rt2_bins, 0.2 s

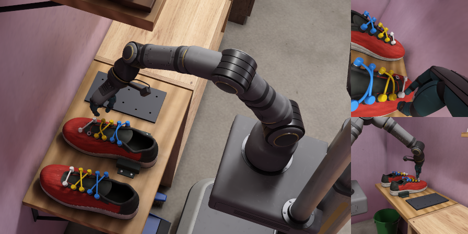R 538 48 113, -1 -1 -100, 70 71 -1, 8, tips 13 25 104, 13 55 106, 5 37 62. Base. Camera 217 901 1515, 7 -54 -84, -95 -30 11

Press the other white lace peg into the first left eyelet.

0 129 128 128 128 128 128 231 128 128 128 128 128 128 128 128 128 128 128 128
